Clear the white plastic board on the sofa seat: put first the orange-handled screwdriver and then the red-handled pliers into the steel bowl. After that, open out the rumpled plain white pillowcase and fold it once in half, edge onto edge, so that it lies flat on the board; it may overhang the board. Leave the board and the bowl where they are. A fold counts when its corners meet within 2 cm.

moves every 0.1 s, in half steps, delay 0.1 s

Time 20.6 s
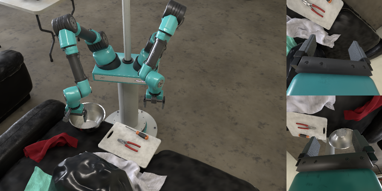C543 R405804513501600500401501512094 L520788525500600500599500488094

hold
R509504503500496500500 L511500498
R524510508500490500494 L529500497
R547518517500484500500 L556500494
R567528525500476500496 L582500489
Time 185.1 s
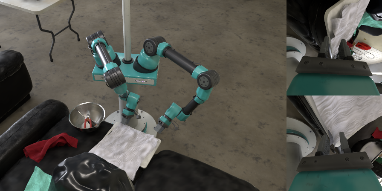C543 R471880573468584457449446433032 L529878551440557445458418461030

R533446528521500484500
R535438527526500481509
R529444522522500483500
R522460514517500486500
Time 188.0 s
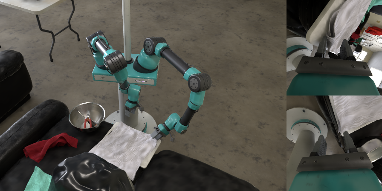C543 R479866580481595476442469424050 L523881539425557466448418476039

L527486511
L530482513
L528480513
L524482511
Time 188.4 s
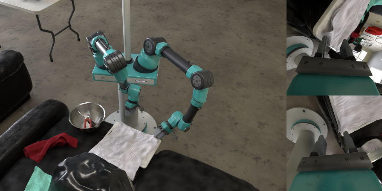C543 R479866580481595476442469424050 L529878542425557466448418476039

L516490506
hold
L500500500
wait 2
L499500498501500497500
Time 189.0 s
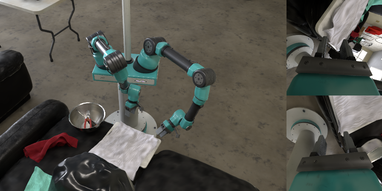C543 R479866580481595476442469424050 L531876542425557466448418476039

L498504497503500493500
L498506494507500488500
L497510492509500482500
L498510489513500477500
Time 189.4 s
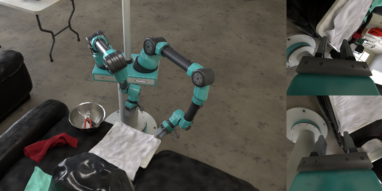C543 R479866580481595476442469424050 L531878541431565468441424472039

L498510489516500473500
L501508490517500467500
L502504492519500463500
L503498491519498461500
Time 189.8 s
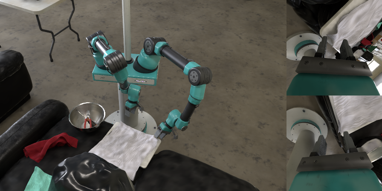C543 R479866580481595476442469424050 L531879539448583478426444464039

L506494494518498462500
L508490497518498462500
L510484501516498463500
L508480502516498466500
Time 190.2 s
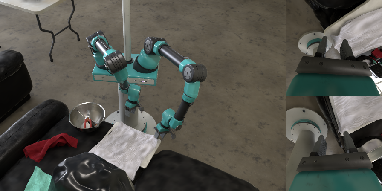C543 R479866580481595476442469424050 L533877538474596489414472457039

L508478502513498470500
L507480503511498473500
L505484504508498480500
L504488502506498487500
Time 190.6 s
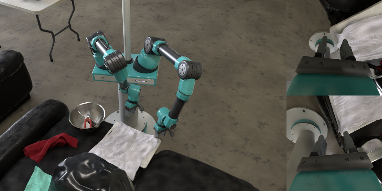C543 R479866580481595476442469424050 L534873539493600497411493454039

L503492501
L500498500501500497500
hold
L500500500
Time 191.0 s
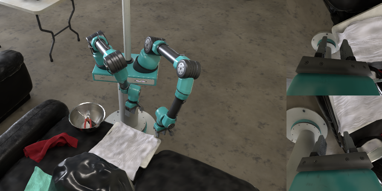C543 R479866580481595476442469424050 L535872539497600498411497454039

hold
L500504500500500500497
L500518500
L500532500500500500497
L500540500
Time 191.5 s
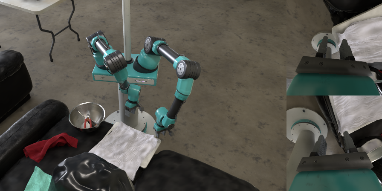C543 R479866580481595476442469424050 L535874539497600498411497454033

L500540500
L500534500
L500528500
L500524500
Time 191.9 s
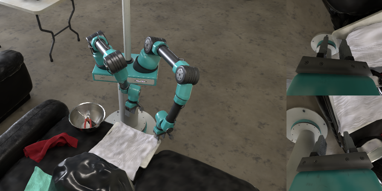C543 R479866580481595476442469424050 L535882539497600499411496454033

L500520500
hold
hold
hold
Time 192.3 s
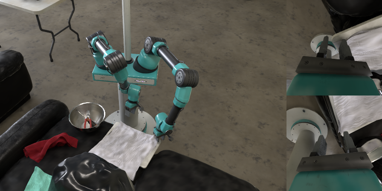C543 R479866580481595476442469424050 L535886539497600498411496454033

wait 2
L500502500
L500504500
L500506500
L500506500
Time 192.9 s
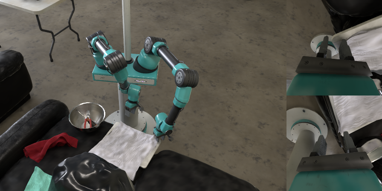C543 R479866580481595476442469424050 L535886539497600498411497454033

L500504500
L500504500
L500504500
L500504500
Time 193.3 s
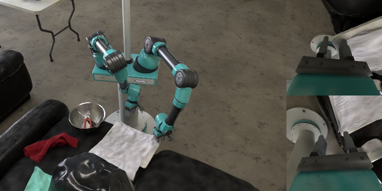C543 R479866580481595476442469424050 L535887539497600498411496454033

L500504500
L500506500
L500500500
hold
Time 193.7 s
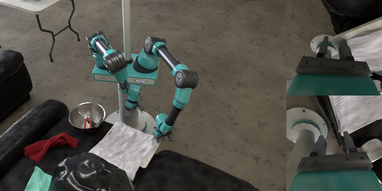C543 R479866580481595476442469424050 L535887539497600498411496454033

hold
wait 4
L498500497
L494500494500500500491
L492500496
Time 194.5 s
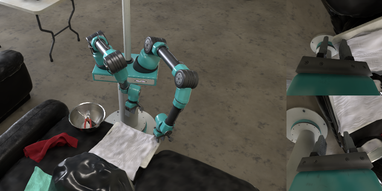C543 R479866580481595476442469424050 L535887539497600498411496454033

L492500498500500500484
L492500498
L492500496500500500493
L492500496
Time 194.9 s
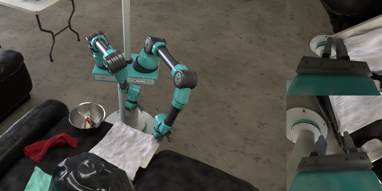C543 R479866580481595476442469424050 L533887538497600498411496454012

L493500497500500500495
L496500498500500500495
hold
hold
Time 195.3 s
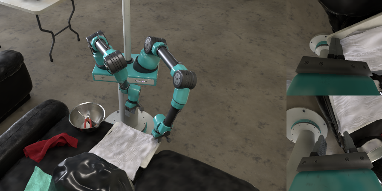C543 R479866580481595476442469424050 L531887537497600498411496454000

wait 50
L498492501
L497482499500498500509
L496478498
L498480497500500500512
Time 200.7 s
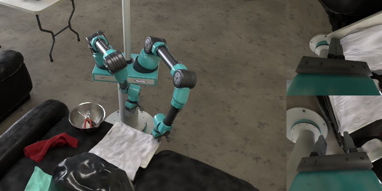C543 R479866580481595476442469424050 L531885537497600498412496453007

L496482498
L496482498500500500507
L496484498
L496482498500500500505
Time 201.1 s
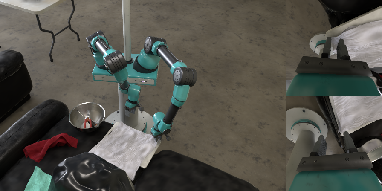C543 R479866580481595476442469424050 L530881537497600498412497453022

L494484499
L496486498
hold
L499498498
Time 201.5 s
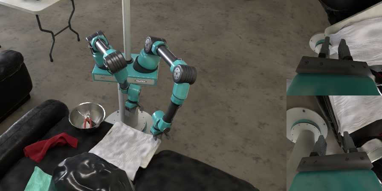C543 R479866580481595476442469424050 L529877536497600498412497453027

hold
hold
L517500508
L535502517500504500500
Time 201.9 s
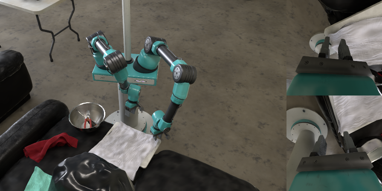C543 R479866580481595476442469424050 L531878537497600498412497453027

L557502527500506500500
L570504533500508500500
L576508536500508500500
L575516537502508499500
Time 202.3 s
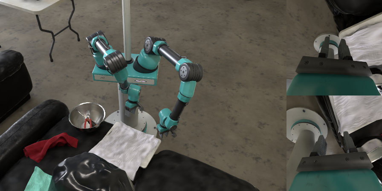C543 R479866580481595476442469424050 L545879544497600498409496458027

L562538528
L545562521500504500500
L526578514
L513578506
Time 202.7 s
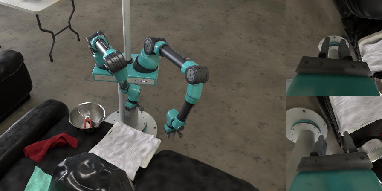C543 R479866580481595476442469424050 L555890549496600499408496461027

L507566503
L506548501
L503524501
hold
